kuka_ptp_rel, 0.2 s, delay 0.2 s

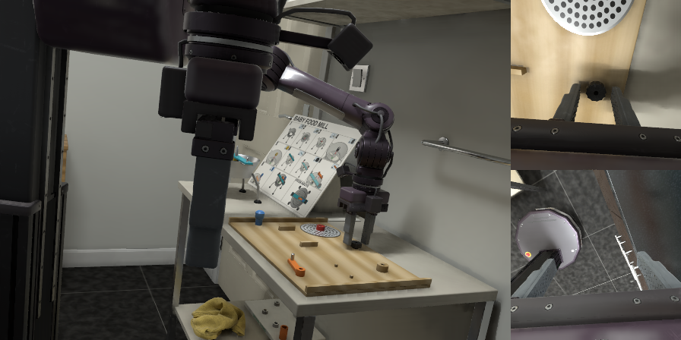R joints 30 129 -57 144 -52 5 117, 212 -403 250, 0 0 -100, 0 -100 0, 110. L joints 51 35 -63 53 -72 -25 30, 542 298 30, 0 0 -100, 92 39 0, 41. Torso joints 829. Base. Camera 222 -759 360, 6 98 -18, 99 -3 13

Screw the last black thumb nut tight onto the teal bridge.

L: PTP_REL {A1 0.14, A2 -0.24, A3 -0.24, A4 -0.07, A5 -0.01, A6 -0.48, A7 0.23}
L: GRIP(21.3)
